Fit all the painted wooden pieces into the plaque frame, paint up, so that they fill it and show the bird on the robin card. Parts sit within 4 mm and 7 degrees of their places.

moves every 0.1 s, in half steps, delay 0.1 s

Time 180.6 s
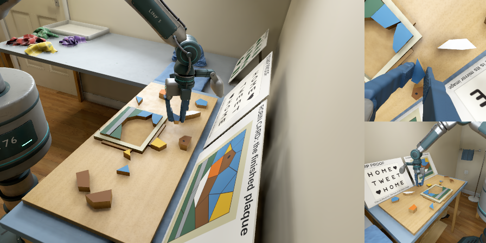C534 R509625427500600500597500523025e433502421

R479496495502452500500
R477496497500450500500
R475498498500450500500
R475496498500450500500
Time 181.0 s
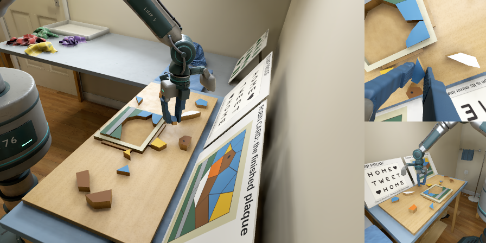C534 R504625426500600500581500558025e431498421

R477498497500450500500
R475498498500448500500
R475498498500448500500
R475496496500450500500
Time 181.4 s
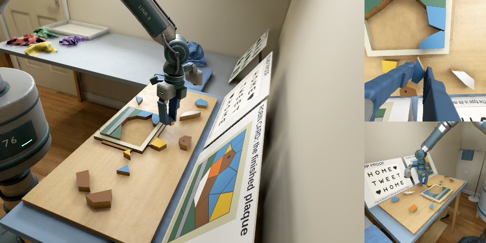C534 R500625426500600500554500584025e429495420

R473496496500450502500
R475498498500448502500
R477498497500448500500
R479498497500448500500
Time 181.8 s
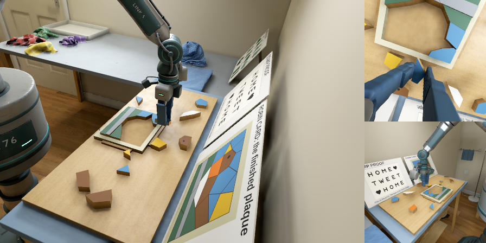C534 R496625425500600500524500597025e427493420

R475496498500450500500
R475496498500450500500
R475496498500448500500
R477496495500448500500
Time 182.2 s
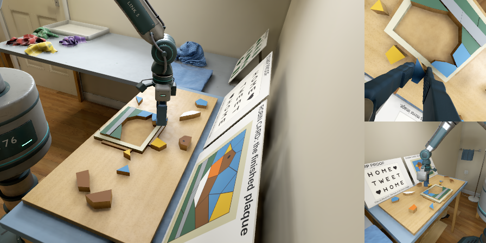C534 R491625425500600500486500599025e425491420

R477498495500448500500
R477498495500450500500
R475496498500450502500
R475496498500450500500
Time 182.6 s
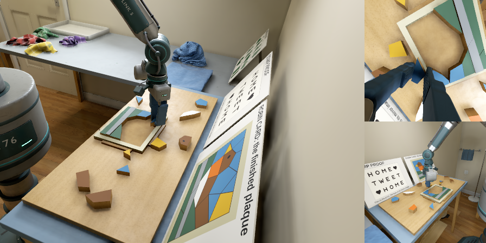C534 R486625424500600500446500584025e423488420

R477498497500450500500
R477498497498452500500
R480498499498456500500
R482496499500462500500
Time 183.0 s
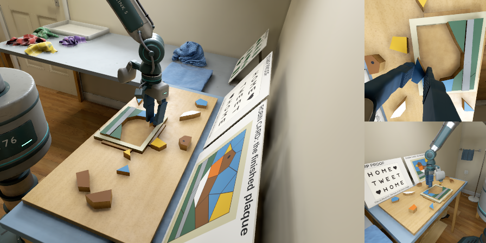C534 R483625424500600500422500563025e421487420

R485498496500468500500
R489500496500474500500
R490502500500480500500
R490508500500486500500
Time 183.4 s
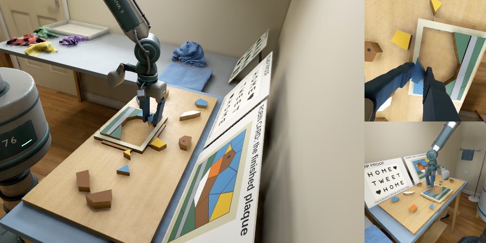C534 R480625423500600500408500540025e420486419

R492514499500492500500
R494518499500496500500
R496516499
R496512501
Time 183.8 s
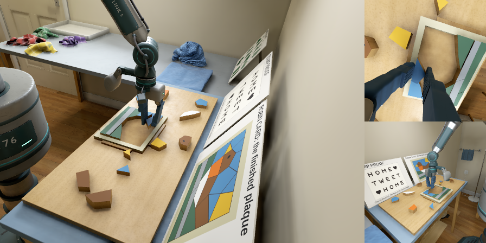C534 R479629423500600500406500535025e422488419

R496506501
R498500500
hold
hold
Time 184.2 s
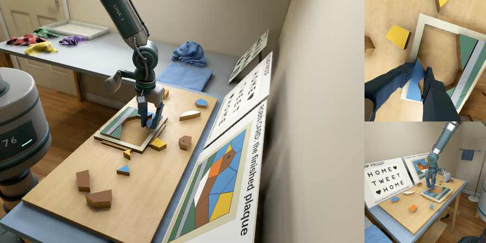C534 R479630423500600500406500535025e423488420

R498498500
R498502500500498500500
R498504500
R500504500
R500504500
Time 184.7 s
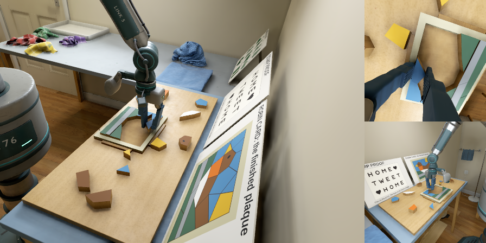C534 R479631424500600500406500534025e423489420

R498506500
R496506501
R498504500
R498502500
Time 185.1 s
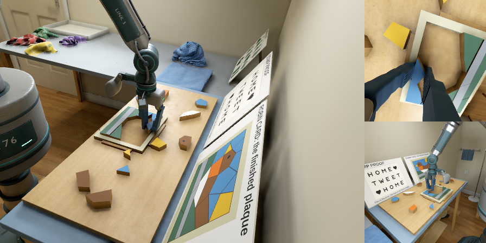C534 R479633424500600500406500534025e424490420

R498500500
R498498502
R500498502
hold
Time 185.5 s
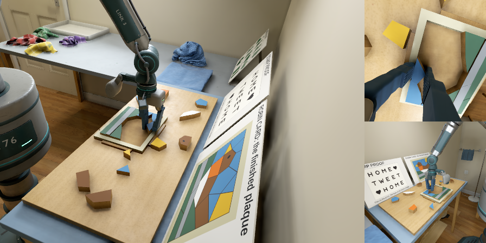C534 R479633424500600500406500534025e425491420

R500500500
R500498502
R500498502
R500498500
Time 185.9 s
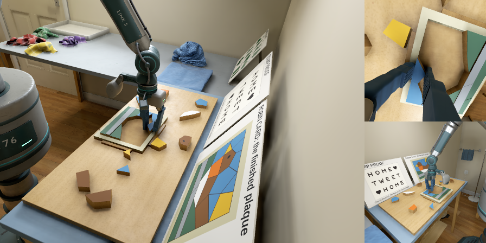C534 R480634425500600500406500534025e425491420

hold
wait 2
R498496498500500498505
hold
hold
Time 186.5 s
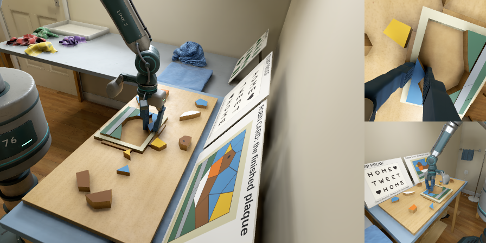C534 R480634424501600500406501534028e425491420

hold
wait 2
R496496501
R496492501
R496486501
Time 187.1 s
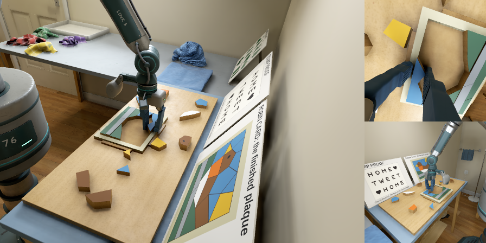C534 R480633424501600500406501534030e425491420

R496480499
R496476499
R496476499
R498482498
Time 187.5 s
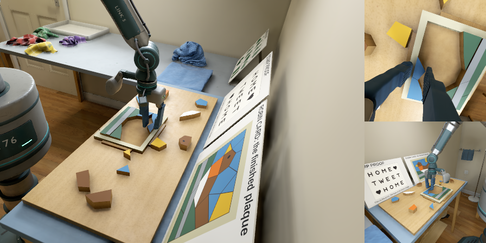C534 R480630424501600500406501534030e422488420

R498488498
hold
hold
hold
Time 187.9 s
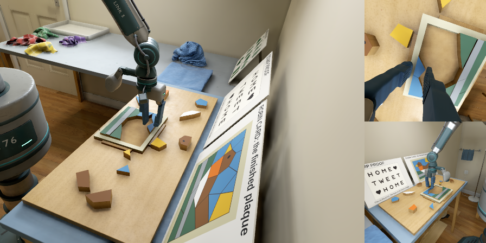C534 R480628424501600500406501534030e422487420

hold
R498486500500500500508
R498474500
R498470500500502500500
R496476499500504500500
R495486495500508500500
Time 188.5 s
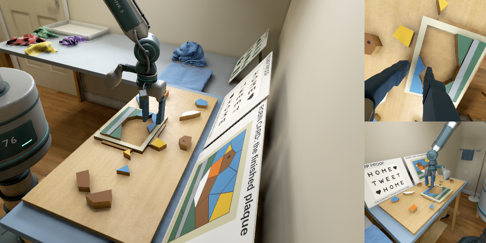C534 R480624424500600500406501534038e420485420

R495494493500514500500
R496496488502522500500
R498496484502528500500
R497496480500536500500
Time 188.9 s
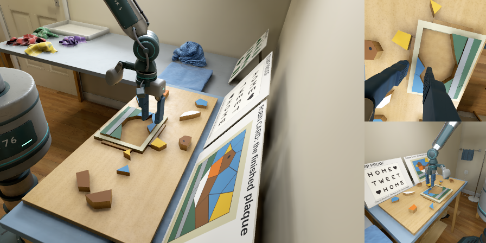C534 R479623422500600500411500546038e419484418

R495498479500544500500
R494498473500550500500
R493498469500554500500
R495498466500560500500
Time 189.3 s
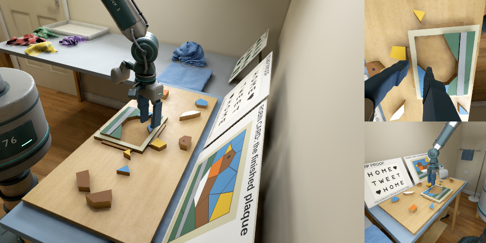C534 R479623417500600500431500573038e419484415

R495498466500562500500
R493498465500564500500
R491496465500564498500
R492496463500564498500
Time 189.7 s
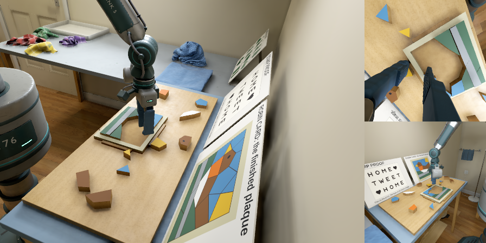C534 R478623410500600500471500596038e418484412

R493496465500564500500
R495498464500564500500
R495498464500562500500
R492496463500562500500
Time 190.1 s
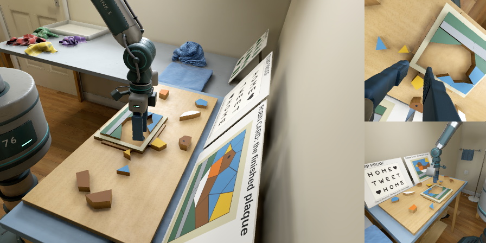C534 R477623403500600500518500598038e418484407

R492496463500564500500
R493496465498564500500
R493498467498564500500
R495498466500564500500
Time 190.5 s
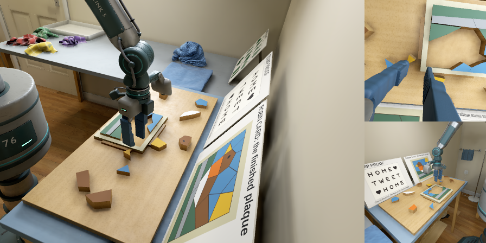C534 R476623395500600500560500580038e417484404

R495498464500564498500
R495496464500564498500
R493496467500564500500
R493498467500564500500
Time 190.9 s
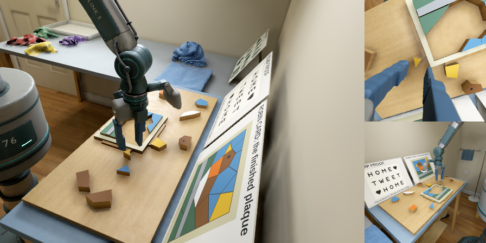C534 R476623388500600500590499543038e417484400

R493498467498564500500
R495496466498562500500
R497496464500562500500
R497496464500564498500
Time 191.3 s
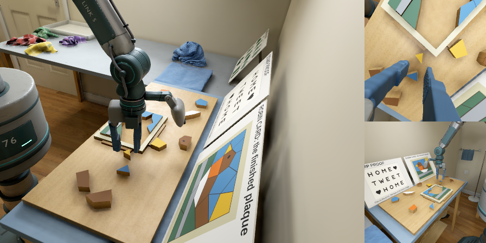C534 R475623381500600500600500498038e416484396

R495496464500564498500
R493496465500560500500
R493498465500556500500
R492500471498550500500
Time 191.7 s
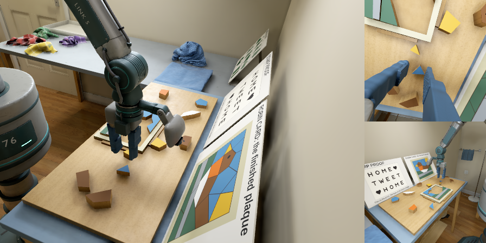C534 R474622373500600501589500454038e416485392

R492500477498542500500
R493498481500534500500
R496498484500528500500
R496500488500522500500
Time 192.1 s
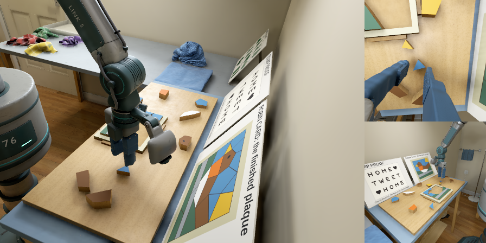C534 R473623369500600500573500432038e415485390

R497506492498516500500
R497518496
R498528498500504500500
R500526500
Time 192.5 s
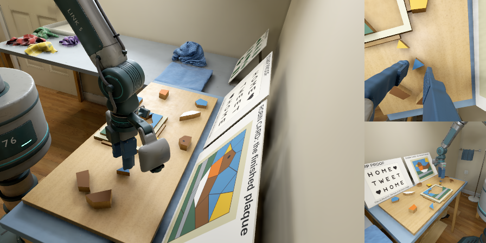C534 R473626367500600500564500423038e417487388

R498520500
hold
R496502501
hold
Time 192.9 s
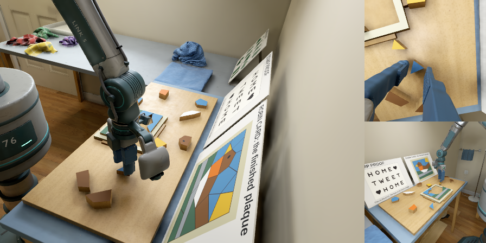C534 R473630367500600500563500423038e419489388

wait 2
R498498500
R498500500
R498504500500498500500
R498508502
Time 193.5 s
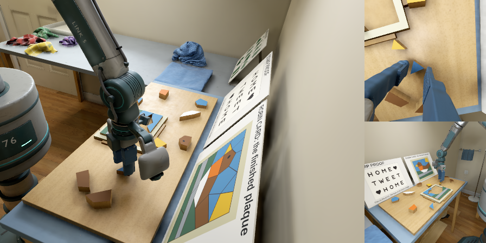C534 R473630367500600500564500423038e419490388

R496510503
R496508501
R498508498
R498508498
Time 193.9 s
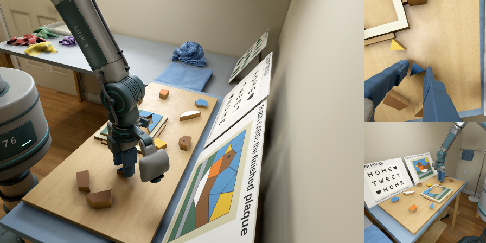C534 R473633367500600500564500423038e420491387

R498510500
R498510500
R498510500
R498506500
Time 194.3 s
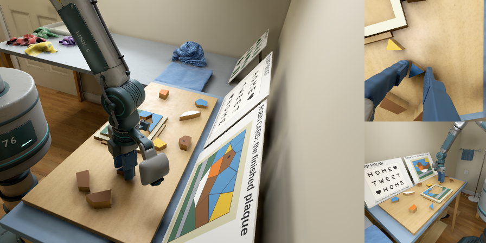C534 R473635367500600500564500423038e422493387

hold
R498498500
R498498500500500500488
hold
hold
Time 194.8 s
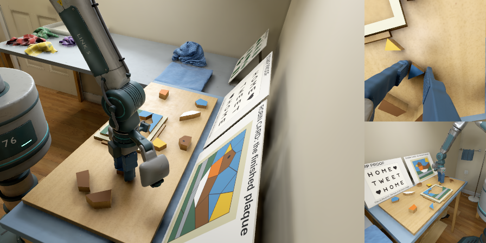C534 R473636368500600500564500423029e422493387

hold
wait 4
R496480501
R496462503
R498448502
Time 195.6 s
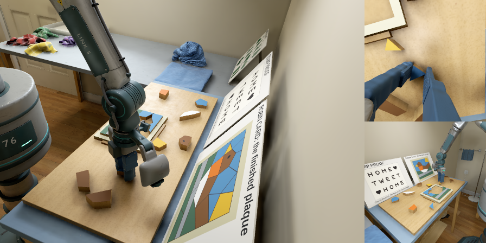C534 R473634368500600500564500423028e420491387

R498446502
R498460502500496500500
R497478505500492500500
R499492506500486500500
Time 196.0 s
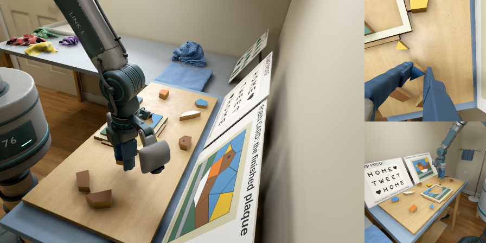C534 R473625368500600500566500425028e416486389

R499496508500480500500
R498498510500470500500
R498496514500462500500
R497496519500456500500
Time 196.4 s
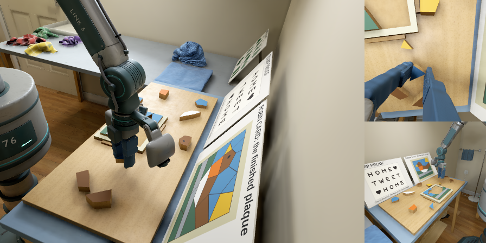C534 R473625370500600500578500437028e416486391

R497496521500450500500
R495496521502444500500
R495498523502440500500
R498498527500436500500
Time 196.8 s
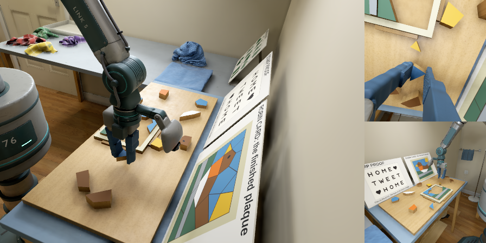C534 R473624374500600500594500466028e416485392

R500498528500436498500
R498498529502436500500
R496498527502434500500
R498498527500434500500
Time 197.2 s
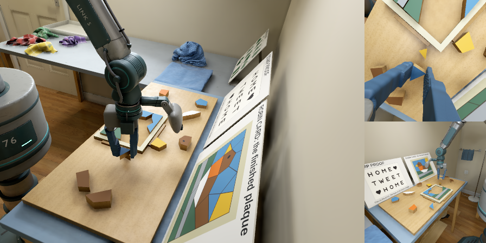C534 R473624380500600500598500518028e417484396

R498498527500436500500
R498496529500436500500
R498496527502436500500
R498496525502434500500
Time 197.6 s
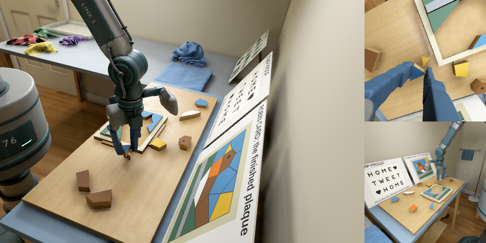C534 R473624386500600500579500562028e417484399

R498498525500434500500
R500498526500434500500
R498498527500436500500
R496498527502436500500
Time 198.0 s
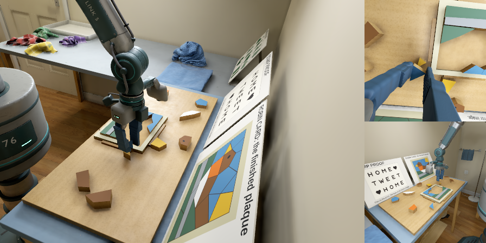C534 R473624391500600500546500589028e417483402

R494498527502436500500
R496496529500434500500
R498496529500434500500
R498496527500434500500
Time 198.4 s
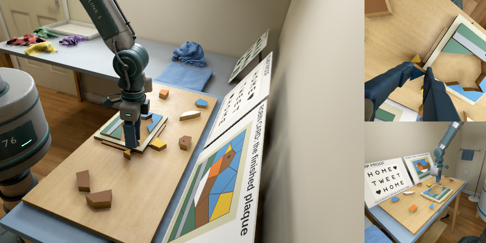C534 R473624398500600500494500600028e417483406

R498498525500436500500
R498498525500436500500
R498498527500436500500
R498498525500438500500
